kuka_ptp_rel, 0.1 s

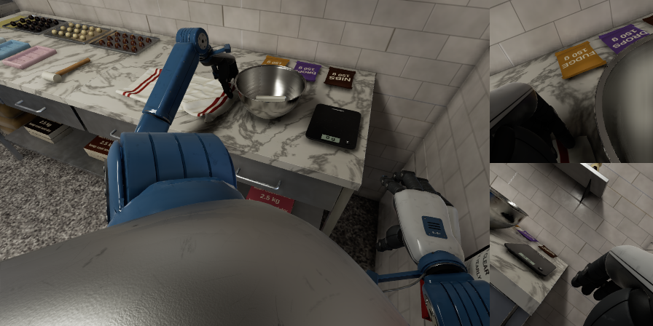R joints 30 14 -62 126 9 -56 26, 525 245 58, 33 46 -82, 47 67 57, 136, tips 21 -15 175, 30 149 177, 6 149 178, -18 150 173, -40 147 146. L joints -19 47 64 88 52 -78 10, 396 960 27, 21 -18 -96, -65 -76 0, 33, tips 22 -29 176, 21 -105 178, 9 -62 106, -14 -57 94, -31 -55 85. Torso joints 380. Camera 85 79 593, 26 62 -74, 92 -38 0

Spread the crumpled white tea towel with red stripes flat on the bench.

L: PTP_REL {A1 -0.86, A2 0.04, A3 1.82, A4 0.70, A5 -1.40, A6 -1.38, A7 1.84}
L: SET_index({index_x 0.2, index_y 1.2, index_z 0.0})
